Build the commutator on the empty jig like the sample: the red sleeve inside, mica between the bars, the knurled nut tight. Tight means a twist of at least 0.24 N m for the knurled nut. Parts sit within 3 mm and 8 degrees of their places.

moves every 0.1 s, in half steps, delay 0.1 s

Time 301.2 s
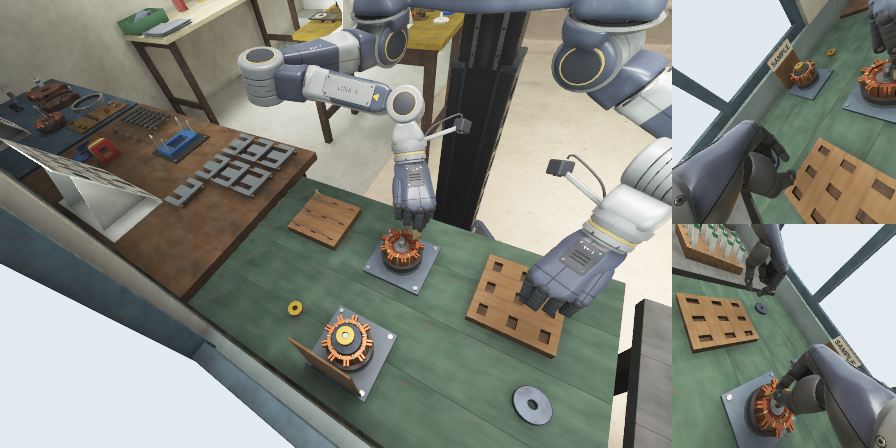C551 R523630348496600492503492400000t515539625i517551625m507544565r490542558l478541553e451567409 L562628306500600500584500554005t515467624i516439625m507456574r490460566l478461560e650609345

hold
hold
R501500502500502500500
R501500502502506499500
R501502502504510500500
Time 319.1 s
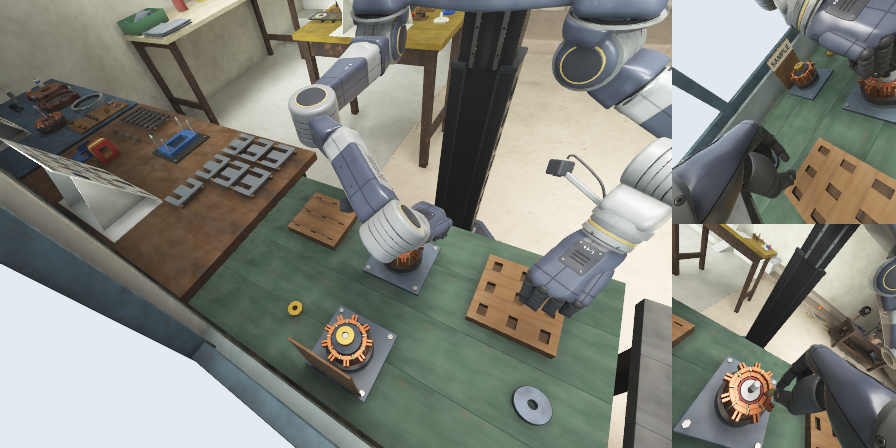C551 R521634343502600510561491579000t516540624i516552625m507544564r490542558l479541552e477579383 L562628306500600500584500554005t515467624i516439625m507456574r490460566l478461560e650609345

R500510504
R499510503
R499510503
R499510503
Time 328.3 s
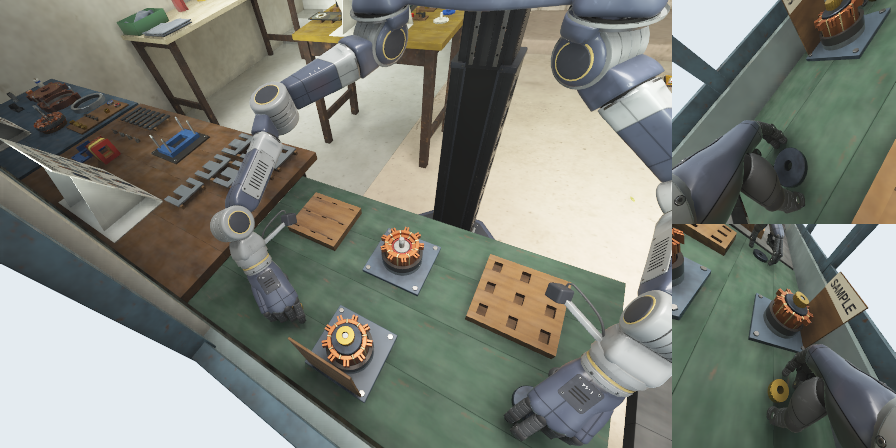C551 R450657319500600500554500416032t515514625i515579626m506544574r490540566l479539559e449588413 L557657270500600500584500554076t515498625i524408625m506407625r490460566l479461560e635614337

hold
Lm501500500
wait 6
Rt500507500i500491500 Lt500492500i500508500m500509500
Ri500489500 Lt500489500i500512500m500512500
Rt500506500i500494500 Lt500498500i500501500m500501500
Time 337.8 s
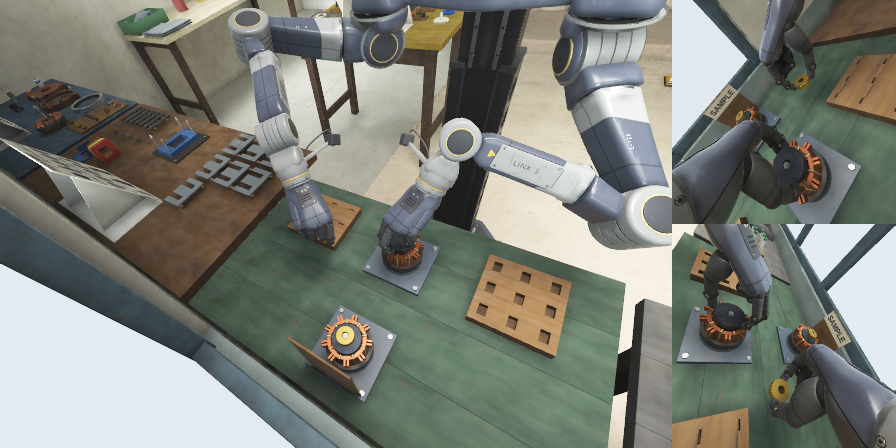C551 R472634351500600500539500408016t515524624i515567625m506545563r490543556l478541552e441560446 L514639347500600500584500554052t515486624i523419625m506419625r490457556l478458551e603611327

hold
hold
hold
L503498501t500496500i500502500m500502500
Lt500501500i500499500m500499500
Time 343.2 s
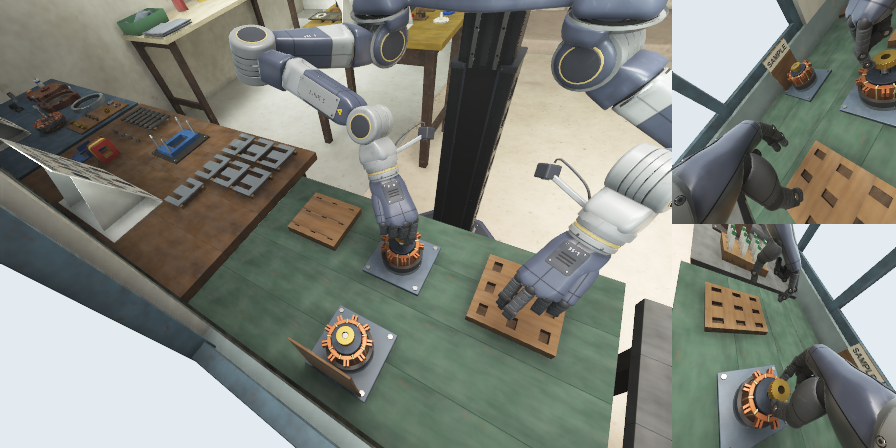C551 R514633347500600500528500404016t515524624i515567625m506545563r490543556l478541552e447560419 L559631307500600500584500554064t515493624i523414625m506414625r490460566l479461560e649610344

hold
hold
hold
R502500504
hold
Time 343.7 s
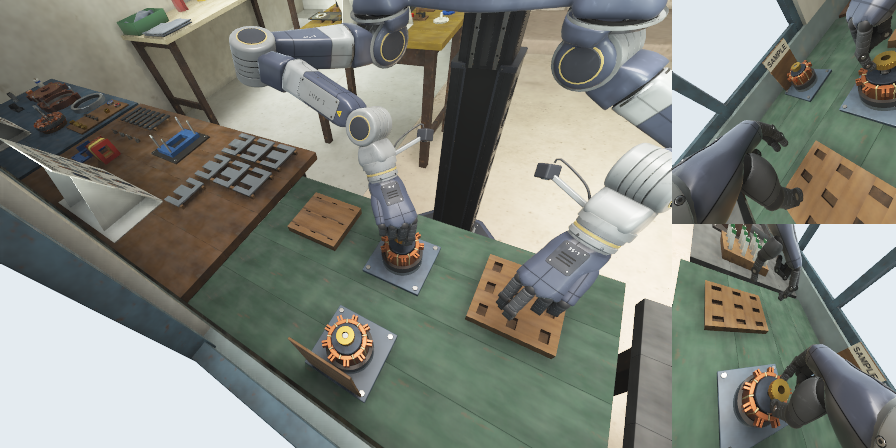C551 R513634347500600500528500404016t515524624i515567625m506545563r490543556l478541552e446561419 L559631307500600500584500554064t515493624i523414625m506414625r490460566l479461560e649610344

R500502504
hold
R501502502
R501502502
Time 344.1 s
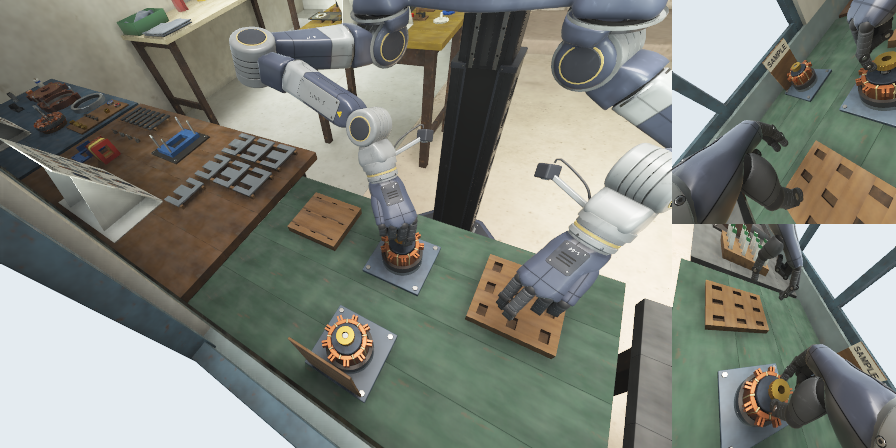C551 R513635347500600500528500404016t515525624i515567625m506545563r490543556l478541552e446562419 L559631307500600500584500554064t515493624i523414625m506414625r490460566l479461560e649610344

R501502502
R501502502
R501502502
R499502503
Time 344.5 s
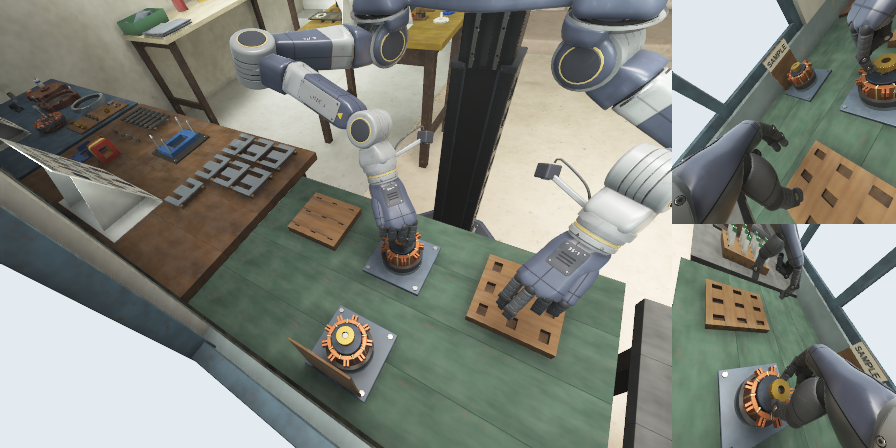C551 R514636347500600500528500404016t515524624i515567625m506545563r490543556l478541552e446562419 L559631307500600500584500554064t515493624i523414625m506414625r490460566l479461560e649610344

R499502503
R499502503e501498497
R499498503
hold
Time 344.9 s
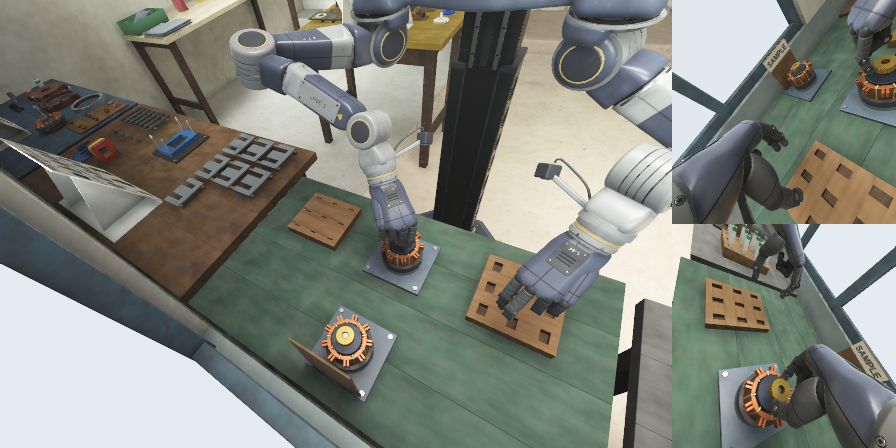C551 R513636347500600500528500404016t515525624i515567625m506545563r490543556l478541552e446562419 L559630307500600500584500554064t515493624i523414625m506414625r490460566l479461560e649610344

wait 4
R500498504i501493498m500500501r500500501l500500501
Rt500498500i500502500m500500502
Rt500495500i501504500m500500503r500499502l500499502
Rt495496500i505503500r500499502l501499502
Rt488500500i512499500m500500502r500499502
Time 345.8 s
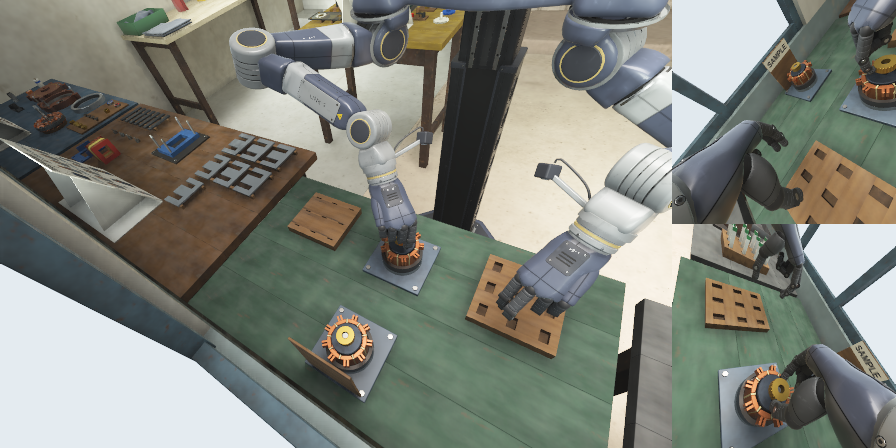C551 R513636347500600500528500404020t515522624i516570625m506545566r490542558l478541553e446562419 L559631307500600500584500554064t515493624i523414625m506414625r490460566l479461560e649610345

Rt483506500i515494500m500500502r500500502l501500502
Rt485508500i513492500
Rt494509500i506492500m500500502r500500501
Rt503510500i499491499r500500501l500500501
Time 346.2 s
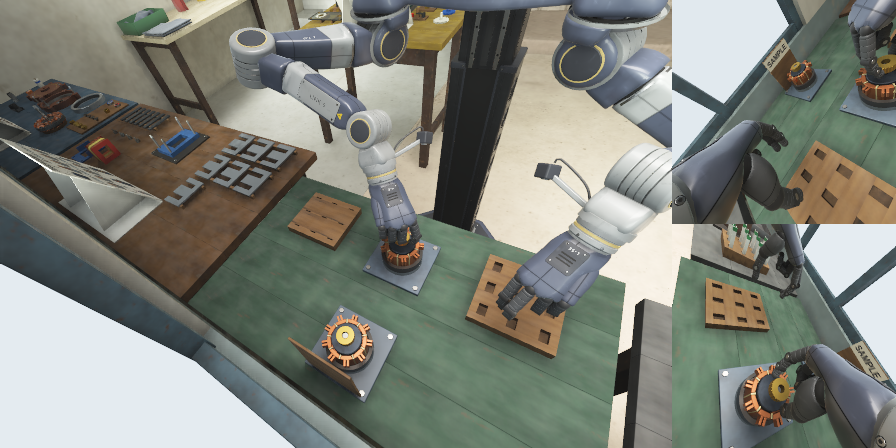C551 R513636347500600500528500404012t496527624i533564626m506545568r490542560l479540555e446562419 L559631307500600500584500554064t515493624i523414625m506414625r490460566l479461560e649610345

Rt508511500i494489498
Rt509506500i494492498r500500501
Ri494493498
Rt509504499i494494497m500500501
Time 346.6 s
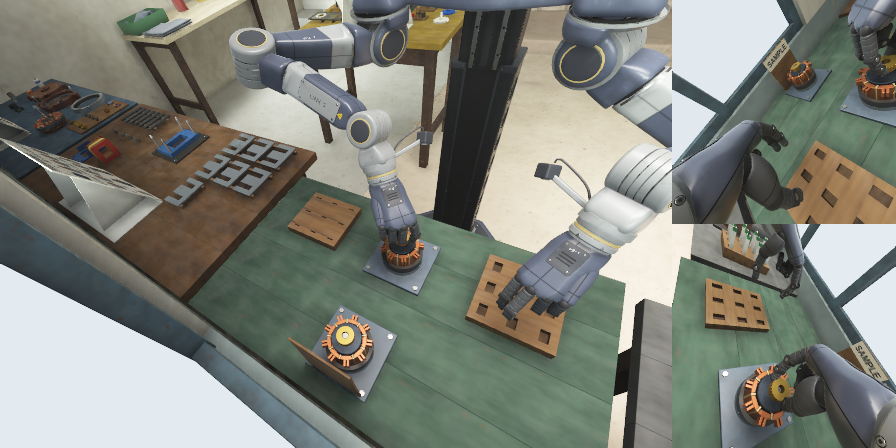C551 R513636347500600500528500404004t500533624i531560626m506544569r490541562l478540556e446562419 L559631307500600500584500554064t515493624i523414625m506414625r490460566l479461560e649610345

Rt510504499i493494497l500500501
Rt511504499i492495497
Rt512505498i491494497
Rt512506498i491493497
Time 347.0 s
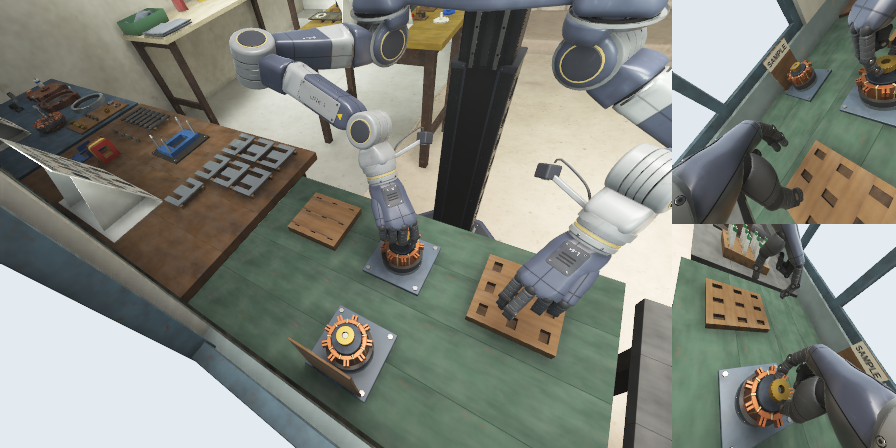C551 R513636347500600500528500404011t505528624i526565626m506544570r490541562l478540557e446562419 L559631307500600500584500554064t515493624i523414625m506414625r490460566l479461560e649610345

Rt512508497i493491497
Rt510509498i496490498
Rt505499500i497500500
Rt503497500i498502500
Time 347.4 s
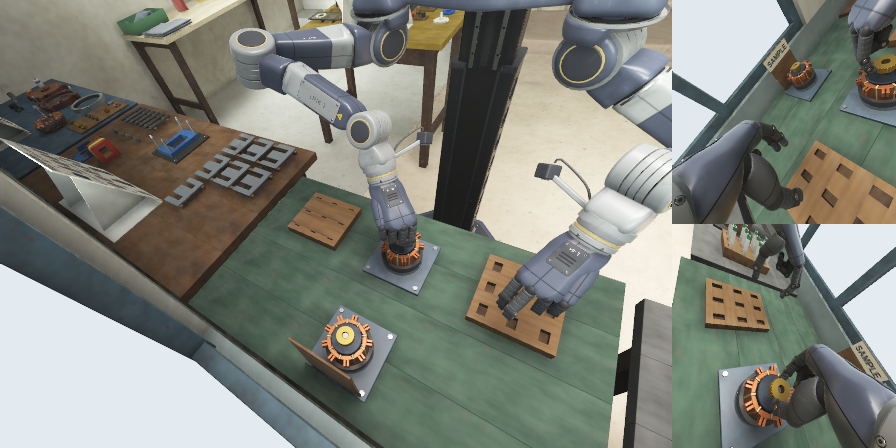C551 R513636347500600500528500404016t515525624i516568626m506544570r490541562l478540557e446562419 L559631307500600500584500554064t515493624i523414625m506414625r490460566l479461560e649610345

Rt501495500i498504500
Rt497496500i501503500
Rt490499500i509500500r500500501
Rt483504500i516496500
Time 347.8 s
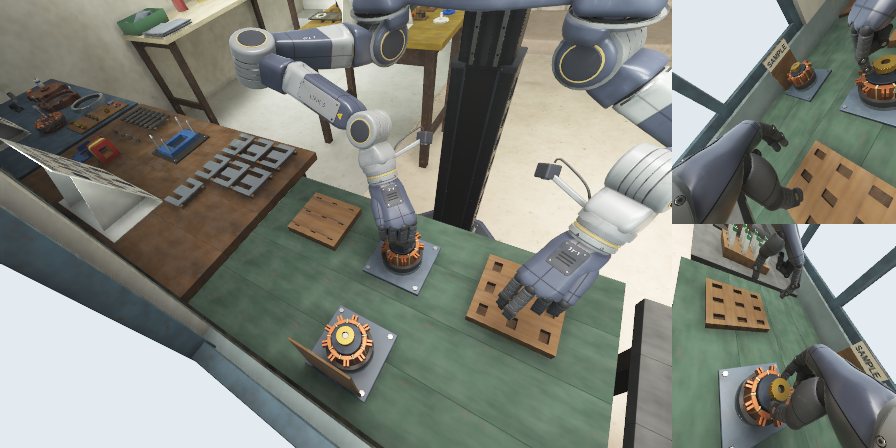C551 R513636347500600500528500404022t515521624i516572626m506544570r490541562l478540557e446562419 L559631307500600500584500554064t515493624i523414625m506414625r490460566l479461560e649610345

Rt482508500i517492500
Rt489509499i509491499
Rt499510500i501491499
Rt506511500i495490498
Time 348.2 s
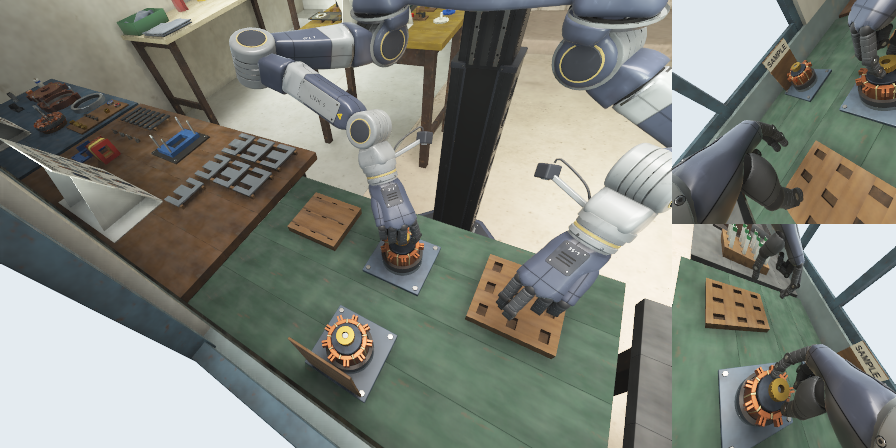C551 R513636347500600500528500404010t496529624i533563625m506544570r490541563l478540557e446562419 L559631307500600500584500554064t515493624i523414625m506414625r490460566l479461560e649610345

Rt509510499i494490497
Rt508505500i494492498
Rt509504500i494493498
Rt510504499i493494497
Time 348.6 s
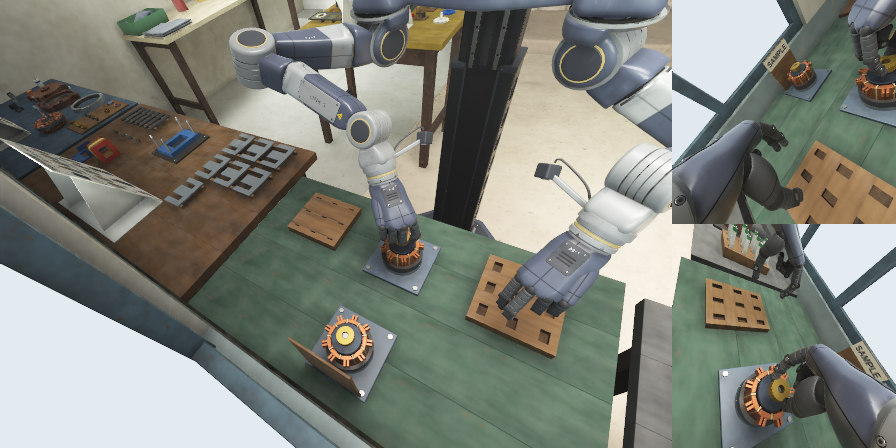C551 R513636347500600500528500404005t500532624i531561626m506544570r490541563l478540557e446562419 L559631307500600500584500554064t515493624i523414625m506414625r490460566l479461560e649610345

Rt511504499i492494497
Rt512505498i492494497
Rt512506498i492493497
Rt511507497i492492497
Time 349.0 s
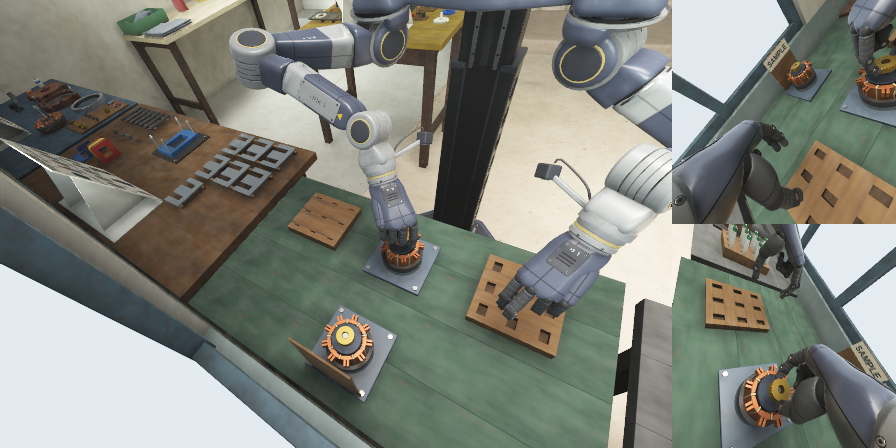C551 R513636347500600500528500404012t507528624i524566626m506544570r490541563l478540557e446562419 L559631307500600500584500554064t515493624i523414625m506414625r490460566l479461560e649610345

Rt510508498
Rt508509498i497490498
Rt503497500i498501500
Rt502494500i499504500
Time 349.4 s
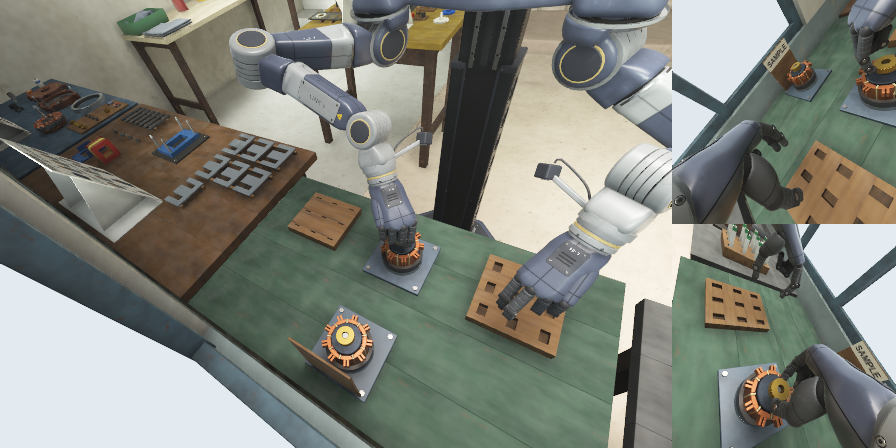C551 R513636347500600500528500404015t516526624i515568625m506544570r490541563l478540557e446562419 L559631307500600500584500554064t515493624i523414625m506414625r490460566l479461560e649610345

Rt500494500
Rt493497500i505502500
Rt485502500i513498500
Rt481507500i517493500
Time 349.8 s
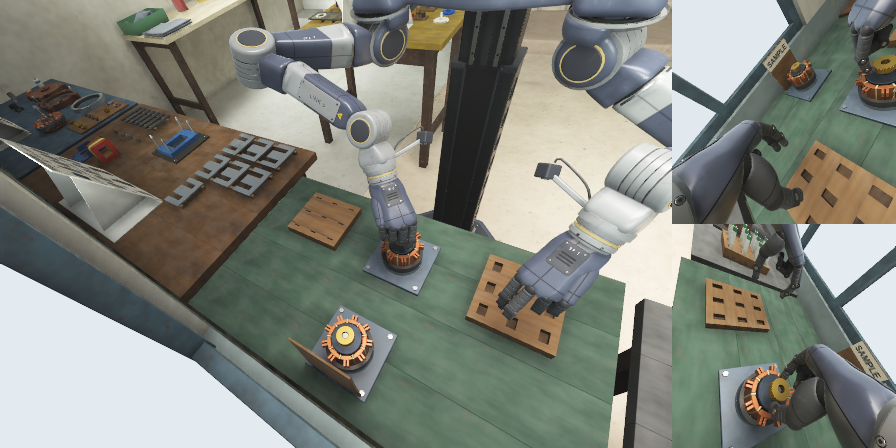C551 R513636347500600500528500404022t512520624i518571625m506544570r490541563l478540557e446562419 L559631307500600500584500554064t515493624i523414625m506414625r490460566l479461560e649610345

Rt486510500i513491500
Rt495510499i505491499
Rt504511499i497490498
Rt509510499i494490497
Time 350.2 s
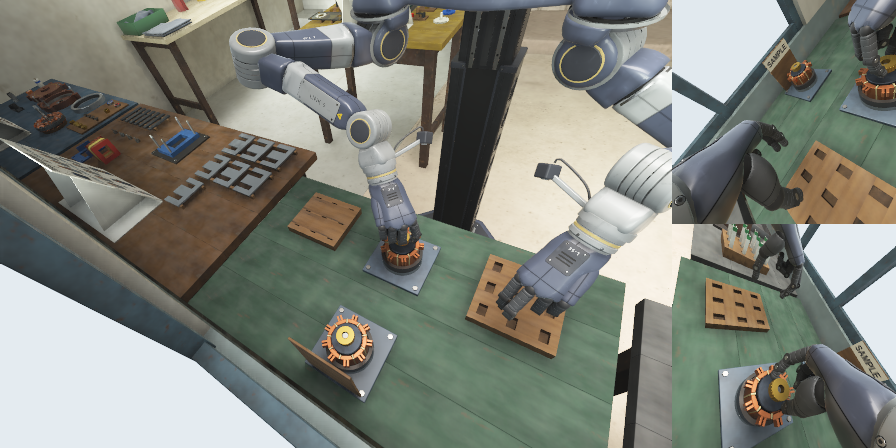C551 R513636347500600500528500404007t497531624i533561625m506544570r490541563l478540557e446562419 L559631307500600500584500554064t515493624i523414625m506414625r490460566l479461560e649610345

Rt509505500i494492498
Ri494493498
Rt509504500i493494498
Rt510504499i492494497
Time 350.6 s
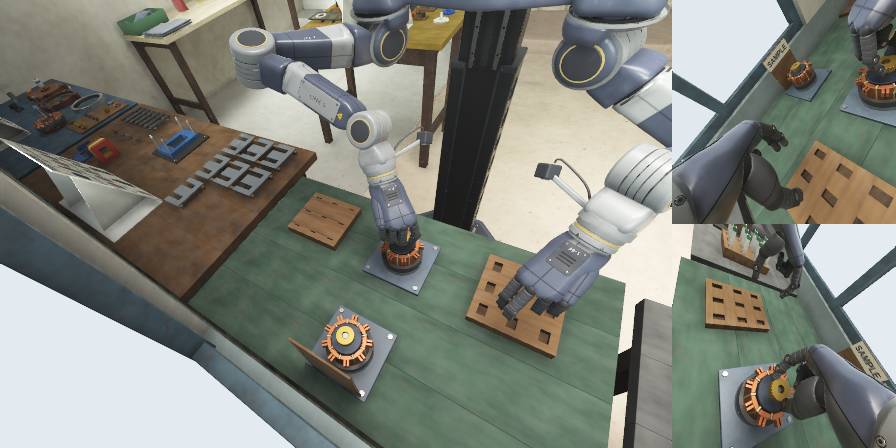C551 R513636347500600500528500404006t500532624i530561625m506544570r490541563l478540557e446562419 L559631307500600500584500554064t515493624i523414625m506414625r490460566l479461560e649610345

Rt512504499i492494497
Rt513505498i492493497
Rt513507498i492492497
Rt512508498i493491498
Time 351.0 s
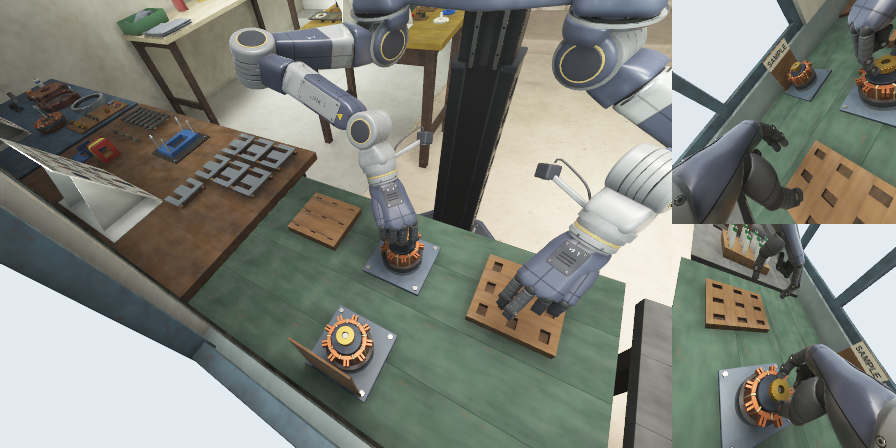C551 R513636347500600500528500404014t508526624i522566626m506544570r490541563l478540557e446562419 L560631307500600500584500554064t515493624i523414625m506414625r490460566l479461560e649610345

hold
Rt504499500i497500500
Rt502496500i499503500
Rt501495500i499504500
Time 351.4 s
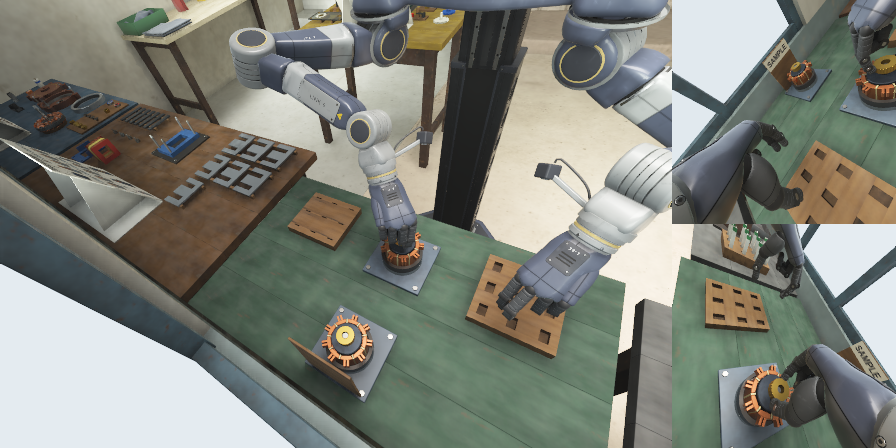C551 R513636347500600500528500404017t516524624i515569626m506544570r490541563l478540557e446562419 L559631307500600500584500554064t515493624i523414625m506414625r490460566l479461560e649610345

R501500502t496496499i503502499
Rt489500499i511499499
Rt482505500i516495500
Rt483509500i515492500
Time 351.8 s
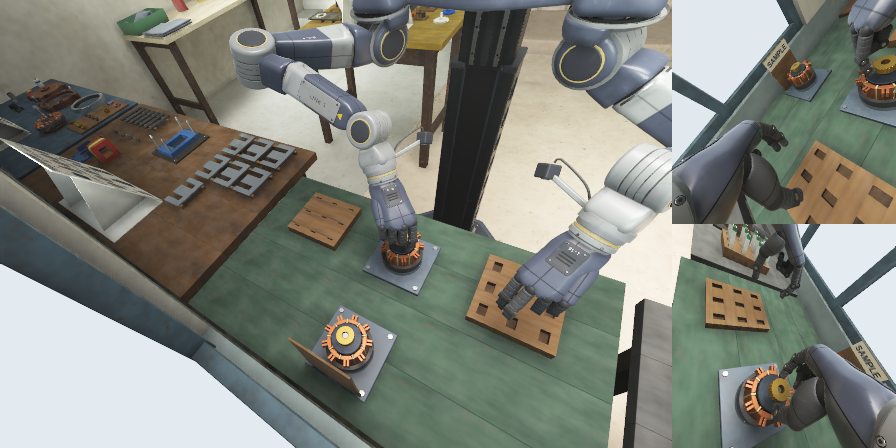C551 R513636347500600500528500404021t509521624i522570625m506544570r490541563l478540557e446562419 L559631307500600500584500554064t515493624i523414625m506414625r490460566l479461560e649610345

Rt491509500i508492500
Rt501510500i500491499
Rt507511500i494490498
Rt508510500i494490498
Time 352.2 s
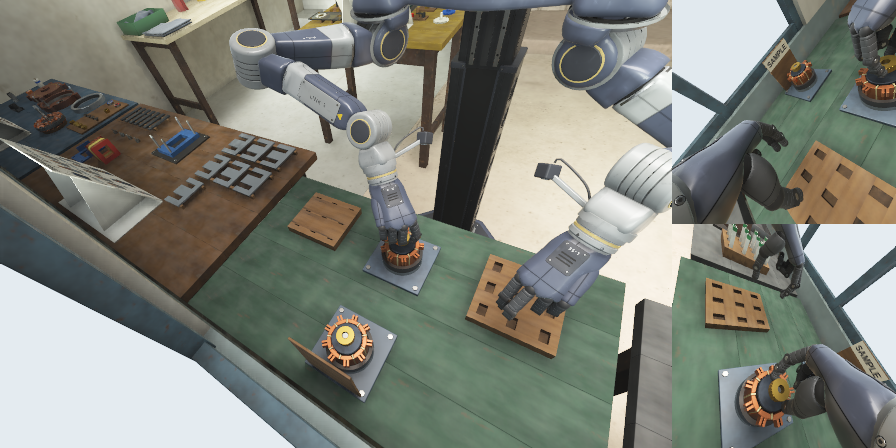C551 R513636347500600500528500404005t498532624i532561625m506544570r490541563l478540557e446562419 L559631307500600500584500554064t515493624i523414625m506414625r490460566l479461560e649610345

Rt509505500i495493498
Rt510504500i495494498
Rt511504499i493494497
Rt511504498i492494497
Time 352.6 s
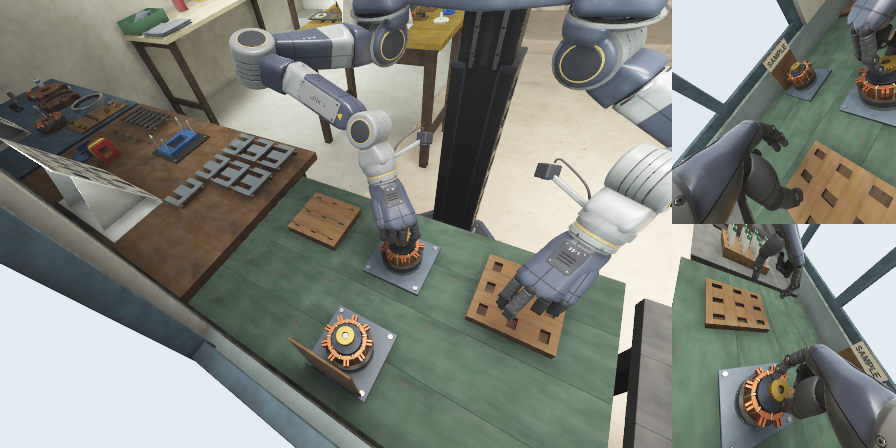C551 R513636347500600500528500404007t501531625i530562626m506544570r490541563l478540557e446562419 L559631307500600500584500554064t515493624i523414625m506414625r490460566l479461560e649610345

Rt512505498i492494497
Rt512506498i492493497
Rt511508498i492492497
Rt510509498
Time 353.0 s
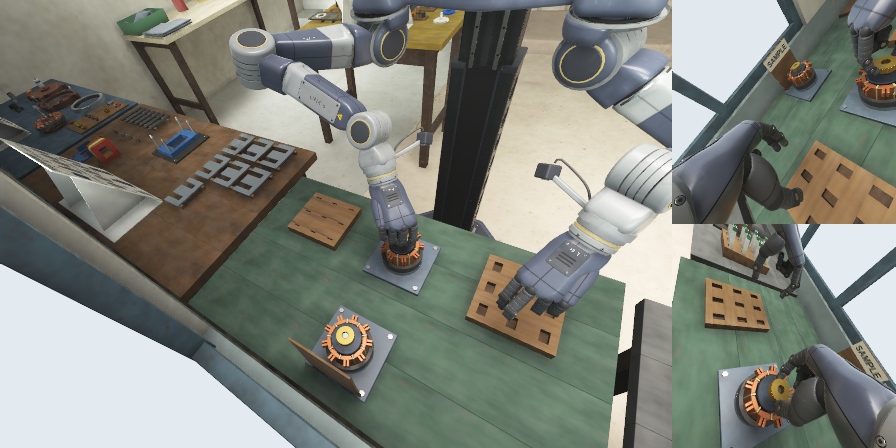C551 R513636347500600500528500404014t510526624i521566626m506544570r490541563l478540557e446562419 L559631307500600500584500554064t515493624i523414625m506414625r490460566l479461560e649610345

Rt508510498i497490498
Rt503497500i498502500
Rt502495500i499505500
Rt499495500i501504500
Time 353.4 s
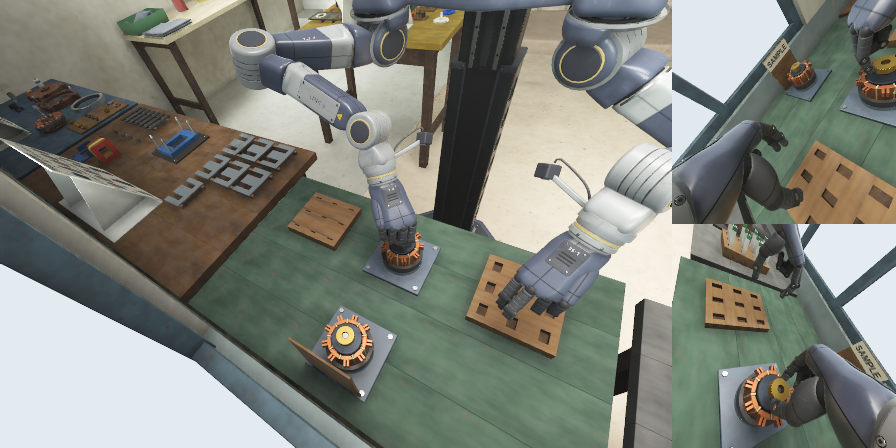C551 R513636347500600500528500404017t516524624i515569626m506544570r490541563l478540557e446562419 L559631307500600500584500554064t515493624i523414625m506414625r490460566l479461560e649610345

Rt492497500i507502500
Rt484503500i514497500
Rt482508500i517492500
Rt487510500i511491500
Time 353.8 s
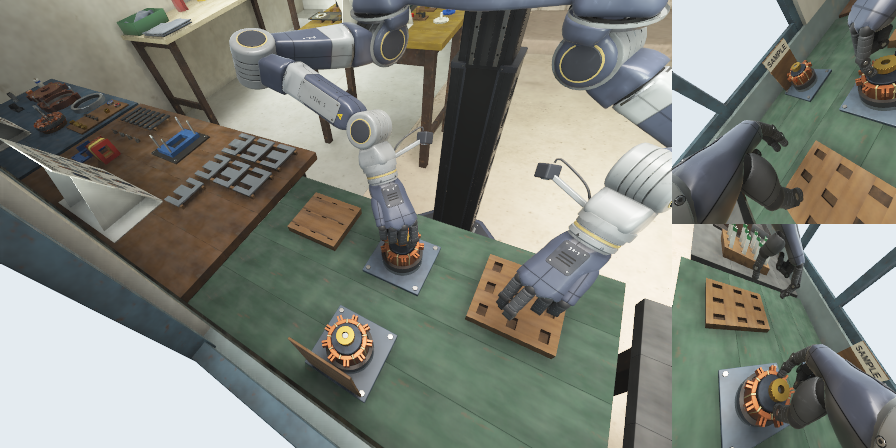C551 R513636347500600500528500404020t505522625i526570626m506544570r490541563l478540557e446562419 L559631307500600500584500554064t515493624i523414625m506414625r490460566l479461560e649610345

Rt497510499i503491499
Rt505510499i496490498
Rt509510499i494490497
Rt509505500i494492498
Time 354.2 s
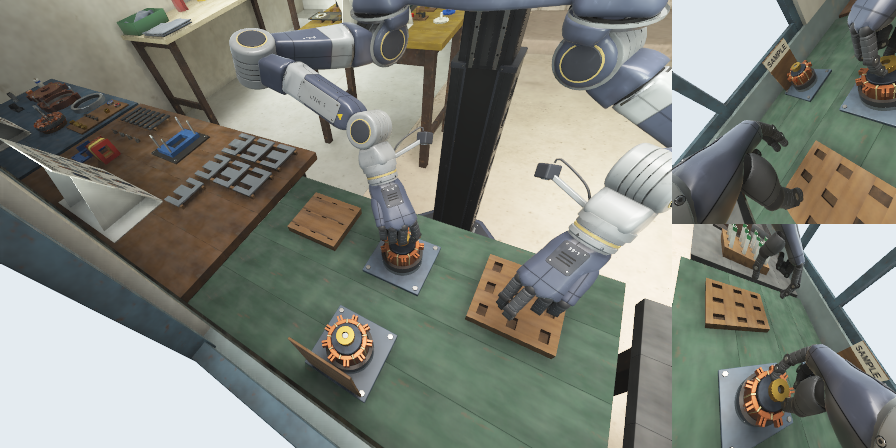C551 R513636347500600500528500404005t498533624i532560625m506544570r490541563l478540557e446562419 L559631307500600500584500554064t515493624i523414625m506414625r490460566l479461560e649610345

Ri494493498
Rt509504500i493494498
Rt511504499i493494497
Rt512505498i492494497
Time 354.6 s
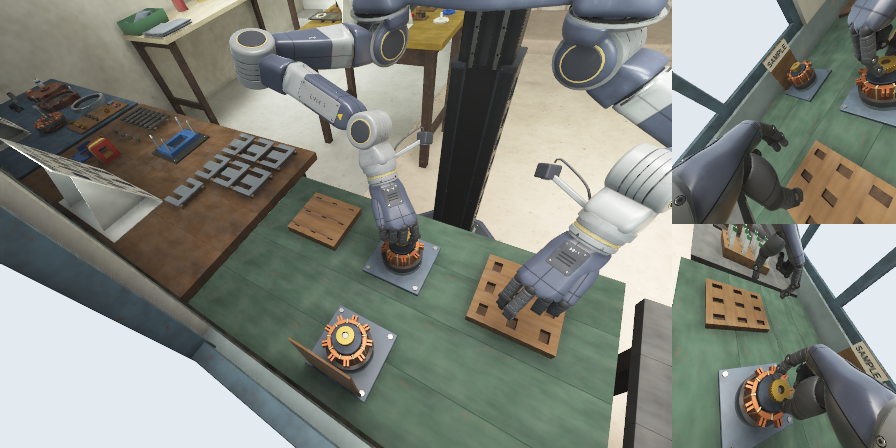C551 R513636347500600500528500404008t501530624i528563626m506544570r490541563l478540557e446562419 L560631307500600500584500554064t515493624i523414625m506414625r490460566l479461560e649610345

Rt513506498i492493497
Rt513507498i492492497
Rt512509498i493491498
Rt510510498
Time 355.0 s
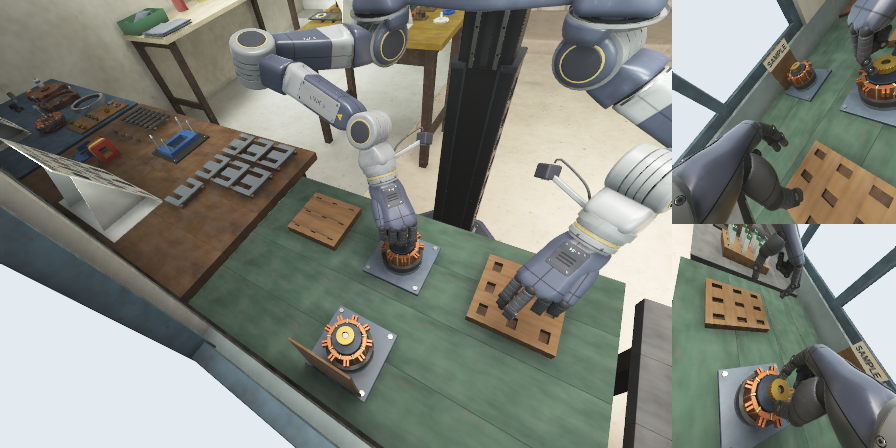C551 R513636347500600500528500404015t511525624i518567626m506544570r490541563l478540557e446562419 L559631307500600500584500554064t515493624i523414625m506414625r490460566l479461560e649610345

Rt505499500i498500500
Rt503496500i499503500
Rt501495499i499504499
Rt495497499i504502499
